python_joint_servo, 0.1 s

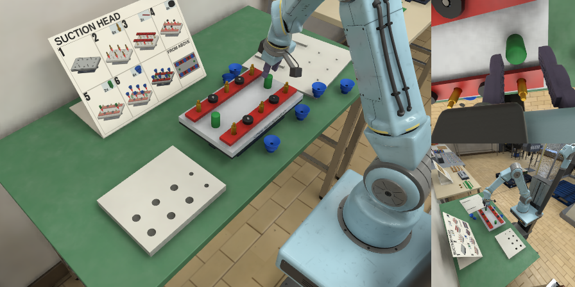R joints 0 26 -28 116 22 38 -58, 508 -159 133, 21 0 -98, -2 -100 0, 36. Torso joints 529. Base. Camera 31 583 769, 46 -50 -73, -74 -67 0
arm.servo_j([-0.005, 0.461, -0.483, 2.025, 0.385, 0.669, -1.017])
arm.gripper.move(0.036)
torso.move(0.529)
base.move(0.000, 0.000, 0.000)

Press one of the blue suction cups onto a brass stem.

arm.servo_j([-0.062, 0.480, -0.561, 1.921, 0.308, 0.811, -0.867])
arm.gripper.move(0.045)
